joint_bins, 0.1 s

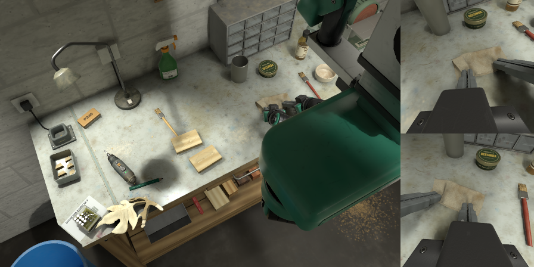R joints 6 2 95 11 -51 -14, 456 -211 17, 73 7 -68, 10 -100 0, 2. L joints -40 27 58 -19 -41 26, 470 -126 17, 67 -29 -68, -39 -92 0, 2. Torso joints 554. Base. Camera -155 458 1179, 48 -21 -85, -47 -88 -5

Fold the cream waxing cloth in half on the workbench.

129 128 128 129 128 127 11 129 127 129 129 128 127 11 128 128 128 128
